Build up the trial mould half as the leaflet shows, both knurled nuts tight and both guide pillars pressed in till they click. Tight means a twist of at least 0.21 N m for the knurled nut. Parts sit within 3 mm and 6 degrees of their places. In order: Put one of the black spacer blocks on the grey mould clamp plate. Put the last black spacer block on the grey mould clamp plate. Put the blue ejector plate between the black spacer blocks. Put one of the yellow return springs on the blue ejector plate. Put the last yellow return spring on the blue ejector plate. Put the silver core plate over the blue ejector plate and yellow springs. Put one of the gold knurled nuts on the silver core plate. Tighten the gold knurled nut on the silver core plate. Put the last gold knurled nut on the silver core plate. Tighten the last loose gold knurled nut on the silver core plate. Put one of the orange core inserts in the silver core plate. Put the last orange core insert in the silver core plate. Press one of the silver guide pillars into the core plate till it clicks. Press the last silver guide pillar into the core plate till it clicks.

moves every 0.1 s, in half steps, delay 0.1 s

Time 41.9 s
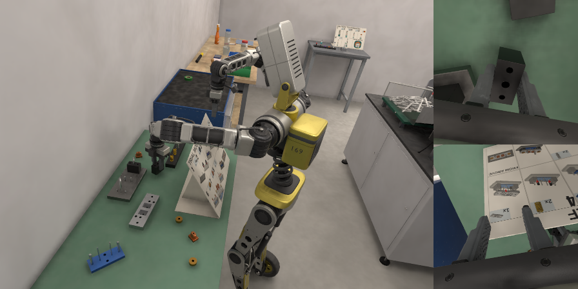C534 R511655547500600500486500401043e562598598 L448717517500600499585500448030e473629459

L500458500
hold
hold
hold
L488488484501516502500
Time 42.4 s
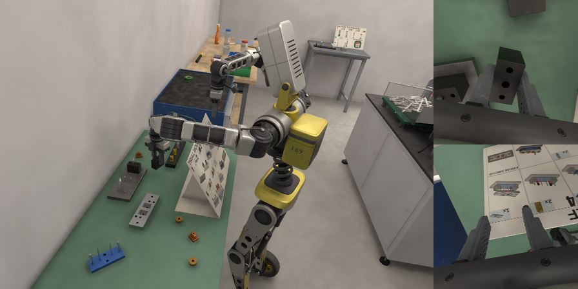C534 R511655547500600500486500401043e562597598 L448710517500600499586500448030e473625456

L473478465501532502500
L455468445502546499500e505490459
L444464431499556498500e507492455
L437460424500562500500e507496455
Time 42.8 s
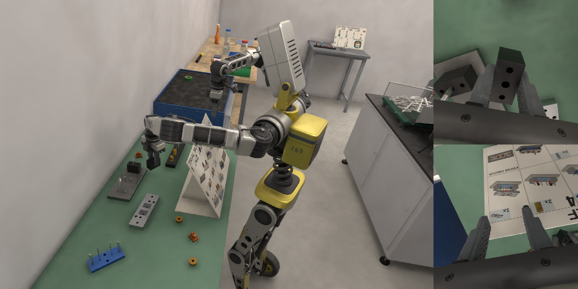C534 R511655547500600500486500401043e562597598 L442707510500600500573500431030e473624451

L437458424500564500500e507498460
L438456421500566500500e506498468
L440456422498566501500e508496471
L439458423499564503500e504496481
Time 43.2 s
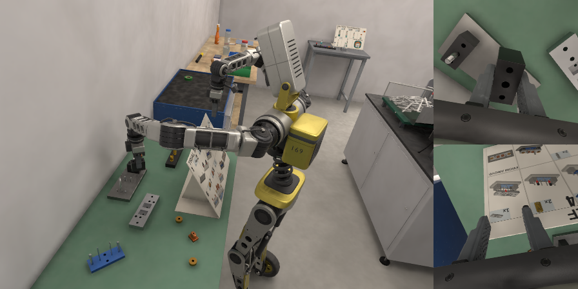C534 R511655547500600500486500401043e562597598 L429698494501600500533500406030e475624442

L442462428500562500500
L458484446500546500500
L474510467498528501500
L489518486498514501500
